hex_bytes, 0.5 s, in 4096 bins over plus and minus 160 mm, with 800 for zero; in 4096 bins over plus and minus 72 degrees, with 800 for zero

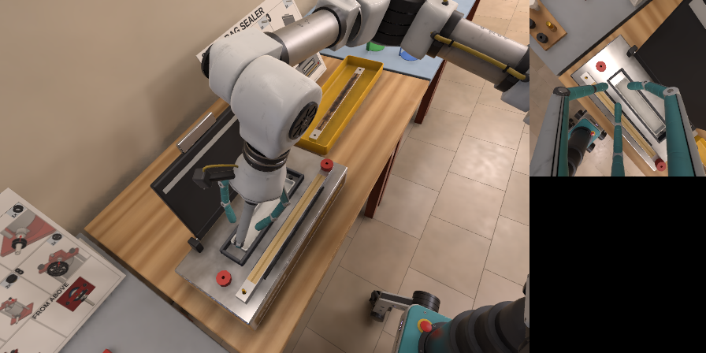R -104 501 261, -31 95 -3, 21 10 97, 44, tips 0 -28 200, 25 14 199, -24 15 200. Base. Camera 1532, -10 79 60, 99 13 0

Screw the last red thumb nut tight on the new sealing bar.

96C5E6A458AE66C1D5C02800800800800800800800800800800800800
